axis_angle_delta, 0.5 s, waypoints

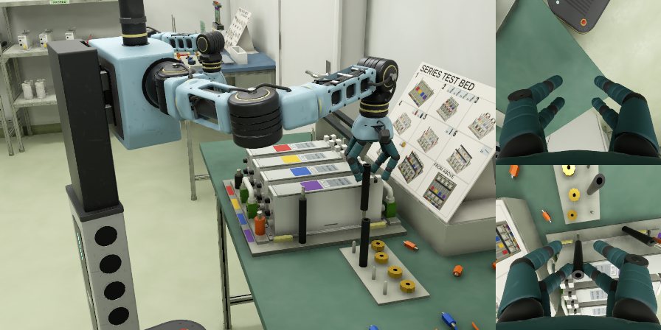R 416 -476 182, 0 0 -100, -92 40 1, 42, tips 19 -30 131, 19 29 131, -19 13 128, -19 -14 128. L 339 195 165, 0 0 -100, -53 85 0, 43, tips 19 29 131, 19 -30 131, -19 -29 131, -19 29 131. Base. Camera -297 -1282 645, 42 82 -39, 88 -47 -3

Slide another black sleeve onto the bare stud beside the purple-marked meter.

right position: -0.1 -0.1 -6.7; rotation: 0.01 -1.00 0.07 0.1; middle: 0.0 -1.5 -0.7; ring: 0.0 1.5 -0.7
left position: 0.0 0.0 0.0
